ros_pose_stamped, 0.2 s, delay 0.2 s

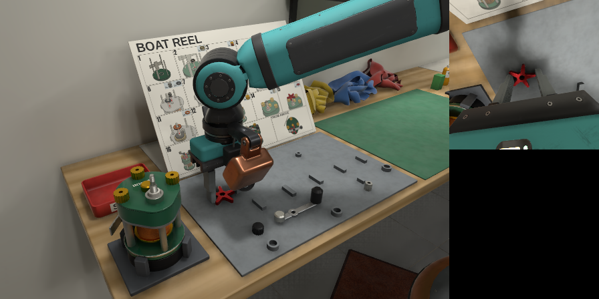R 743 154 13, 0 0 -100, -65 -76 0, 46. Camera 579 667 409, 26 -83 -49, -96 -29 -2
pose: {position: {x: 0.7434, y: 0.1540, z: 0.0134}, orientation: {x: 0.937, y: -0.349, z: 0.002, w: 0.000}}
gripper: {position: 0.0457}

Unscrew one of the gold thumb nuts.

pose: {position: {x: 0.7439, y: 0.1537, z: 0.0206}, orientation: {x: 0.937, y: -0.349, z: 0.001, w: 0.001}}
gripper: {position: 0.0657}
